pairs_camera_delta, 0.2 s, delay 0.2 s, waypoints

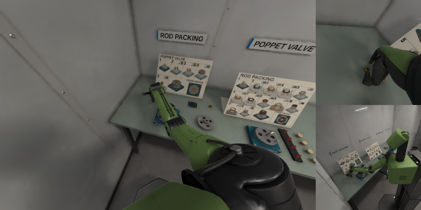R -47 -52 874, 0 66 75, -20 -74 65, 17, tips 17 24 106, 17 69 108, 6 43 74, -10 40 66. Base. Head -26 49. Camera 638, 0 -66 -75

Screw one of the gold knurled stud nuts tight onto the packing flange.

position x=+0 y=+9 z=+10 rotation rx=-0.3 ry=+0.6 rz=+0.6 grip=+1 thumb thumb_x=+0 thumb_y=+0 thumb_z=+0 index index_x=+0 index_y=+1 index_z=+0 middle middle_x=+0 middle_y=+0 middle_z=+0 ring ring_x=+0 ring_y=+0 ring_z=+0 | base forward=+0 left=+0 turn_left=+0.0
